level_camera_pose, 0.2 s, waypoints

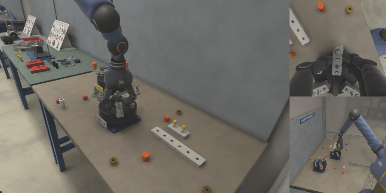R -90 416 654, 0 100 -1, -98 0 -21, 25, tips 0 -25 176, 15 22 178, -15 22 178. Base. Camera 540, 2 48 88, 100 -5 0
R478604413500600499402500479025t500500500i500500500m500500500 B500500500

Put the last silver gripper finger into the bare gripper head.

R478604414500600499402500479011t500501500i500499499m500499500
